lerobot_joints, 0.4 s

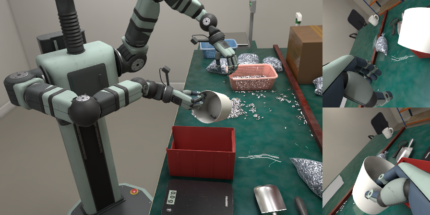R joints 87 -17 86 96 28 64 36, 376 332 994, 12 98 -15, 95 -16 -28, 0, tips 13 32 105, 17 42 106, 3 41 105, -10 42 103. L joints 155 7 -83 119 -65 -17 -35, 330 488 1035, 0 0 -100, -100 -8 0, 36, tips 13 -15 104, 18 -64 106, 4 -63 105, -10 -64 102. Torso joints 672. Camera 1104 -302 1487, -74 46 -48, 56 82 -8
{"right_j1.pos": 86.8, "right_j2.pos": -16.8, "right_j3.pos": 85.9, "right_j4.pos": 96.0, "right_j5.pos": 28.4, "right_j6.pos": 63.7, "right_j7.pos": 35.5, "right_grip.pos": 0, "right_thumb_x.pos": 12.9, "right_thumb_y.pos": 31.7, "right_thumb_z.pos": 104.6, "right_index_x.pos": 17.2, "right_index_y.pos": 42.2, "right_index_z.pos": 105.5, "right_middle_x.pos": 3.0, "right_middle_y.pos": 40.9, "right_middle_z.pos": 104.9, "right_ring_x.pos": -10.3, "right_ring_y.pos": 42.0, "right_ring_z.pos": 102.6, "left_j1.pos": 155.0, "left_j2.pos": 7.4, "left_j3.pos": -82.9, "left_j4.pos": 118.5, "left_j5.pos": -64.7, "left_j6.pos": -17.2, "left_j7.pos": -34.9, "left_grip.pos": 44, "left_thumb_x.pos": 12.7, "left_thumb_y.pos": -15.2, "left_thumb_z.pos": 104.4, "left_index_x.pos": 17.8, "left_index_y.pos": -63.7, "left_index_z.pos": 105.6, "left_middle_x.pos": 3.7, "left_middle_y.pos": -63.3, "left_middle_z.pos": 105.1, "left_ring_x.pos": -10.1, "left_ring_y.pos": -64.4, "left_ring_z.pos": 101.8, "t1.pos": 671.6}

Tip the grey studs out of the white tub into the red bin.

{"right_j1.pos": 84.3, "right_j2.pos": -13.2, "right_j3.pos": 84.4, "right_j4.pos": 97.0, "right_j5.pos": 20.3, "right_j6.pos": 61.3, "right_j7.pos": 40.0, "right_grip.pos": 0, "right_thumb_x.pos": 13.3, "right_thumb_y.pos": 53.7, "right_thumb_z.pos": 95.2, "right_index_x.pos": 15.8, "right_index_y.pos": 25.5, "right_index_z.pos": 97.5, "right_middle_x.pos": 3.4, "right_middle_y.pos": 37.7, "right_middle_z.pos": 103.4, "right_ring_x.pos": -9.9, "right_ring_y.pos": 39.7, "right_ring_z.pos": 101.7, "left_j1.pos": 155.0, "left_j2.pos": 7.3, "left_j3.pos": -82.9, "left_j4.pos": 118.6, "left_j5.pos": -64.7, "left_j6.pos": -17.2, "left_j7.pos": -34.9, "left_grip.pos": 45, "left_thumb_x.pos": 12.5, "left_thumb_y.pos": -15.0, "left_thumb_z.pos": 104.4, "left_index_x.pos": 17.8, "left_index_y.pos": -63.5, "left_index_z.pos": 105.6, "left_middle_x.pos": 3.7, "left_middle_y.pos": -63.4, "left_middle_z.pos": 105.0, "left_ring_x.pos": -10.1, "left_ring_y.pos": -64.4, "left_ring_z.pos": 101.8, "t1.pos": 671.6}
